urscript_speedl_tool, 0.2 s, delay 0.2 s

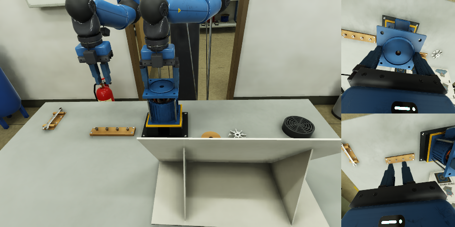R -250 324 603, 0 100 0, 100 0 -4, 23. L -51 335 575, 0 100 -1, 100 0 -6, 88. Camera 525, -4 63 78, 100 6 0

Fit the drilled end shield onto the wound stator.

speedl(in_tool([0.000, 0.000, 0.000, 0.00, 0.00, 0.00]), a=5) # right
rq_move(193) # right
speedl(in_tool([0.002, -0.003, 0.008, 0.00, 0.00, 0.00]), a=5) # left
rq_move(34) # left
